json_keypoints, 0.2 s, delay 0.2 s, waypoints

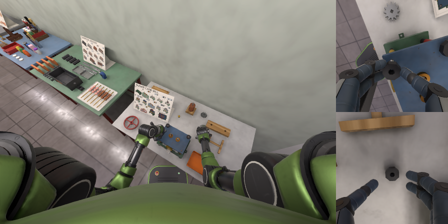R 450 -291 61, 0 0 -100, -86 50 0, 49, tips 0 -34 146, 12 33 146, -12 33 147. L 374 62 247, 0 -1 -100, 60 -80 0, 23, tips 0 21 145, 12 -18 147, -12 -19 146. Base. Head 0 60. Camera 99 0 1094, 50 0 -87, 0 -100 0
{"right": {"points": [450.1, -291.7, 180.8, 480.1, -308.7, 60.7, 420.0, -273.8, 60.9], "thumb": [0.0, -33.7, 145.8], "index": [11.5, 33.0, 146.4], "middle": [-11.5, 32.7, 146.9]}, "left": {"points": [374.8, 62.8, 366.5, 387.4, 44.9, 246.6, 361.6, 79.4, 246.5], "thumb": [0.0, 21.4, 145.0], "index": [11.5, -18.4, 146.5], "middle": [-11.5, -19.4, 146.4]}, "base": [0.0, 0.0, 0.000], "head": [-0.001, 1.046]}

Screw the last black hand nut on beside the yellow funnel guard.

{"right": {"points": [451.1, -291.0, 144.6, 479.8, -309.7, 24.5, 421.5, -271.3, 24.8], "thumb": [0.0, -33.4, 144.9], "index": [11.5, 33.9, 146.4], "middle": [-11.5, 33.2, 146.9]}, "left": {"points": [375.5, 62.8, 356.9, 383.4, 51.5, 236.9, 366.7, 73.4, 236.9], "thumb": [0.0, 10.3, 141.6], "index": [11.5, -9.1, 143.1], "middle": [-11.5, -8.2, 142.4]}, "base": [0.5, 0.3, 0.000], "head": [0.000, 1.046]}
